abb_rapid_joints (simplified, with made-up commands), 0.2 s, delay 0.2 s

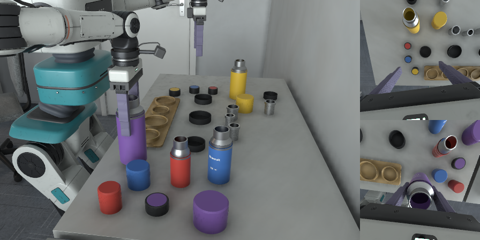R joints 114 66 -112 139 -83 83 -110, 300 -243 130, 0 0 -100, 2 -100 0, 75. L joints 96 61 -78 109 98 -105 59, 420 300 215, 0 0 -100, 17 -99 0, 128. Torso joints 305. Base. Camera 552 -970 501, -15 89 -43, 99 16 0
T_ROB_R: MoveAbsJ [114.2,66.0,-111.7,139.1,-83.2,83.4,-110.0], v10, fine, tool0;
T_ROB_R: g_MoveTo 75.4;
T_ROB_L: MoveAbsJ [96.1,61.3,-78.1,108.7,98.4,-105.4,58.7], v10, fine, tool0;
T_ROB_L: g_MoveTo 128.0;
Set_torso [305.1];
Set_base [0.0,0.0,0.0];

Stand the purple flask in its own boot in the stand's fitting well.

T_ROB_R: MoveAbsJ [113.7,44.5,-107.1,127.9,-76.8,79.9,-101.1], v500, fine, tool0;
T_ROB_R: g_MoveTo 65.3;
Set_base [-0.1,0.0,0.0];
